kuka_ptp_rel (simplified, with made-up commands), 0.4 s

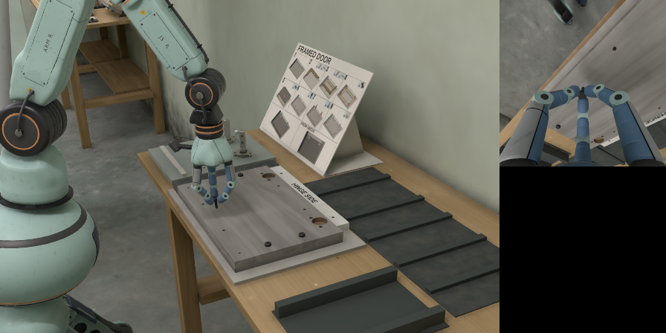R joints 28 13 127 8 33 -50, 312 -176 77, 0 0 -100, 97 26 0, 9, tips 0 -13 147, 11 5 146, -10 6 146. Torso joints 255. Base. Camera -71 -1340 699, 34 84 -41, 92 -40 -5

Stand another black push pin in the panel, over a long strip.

PTP_REL {A1 6.12, A2 2.73, A3 -3.14, A4 1.27, A5 0.94, A6 -7.08}
GRIP(0.0)
SET_index({index_x -0.6, index_y 0.9, index_z 1.2})
SET_middle({middle_x -1.1, middle_y 0.0, middle_z 1.3})
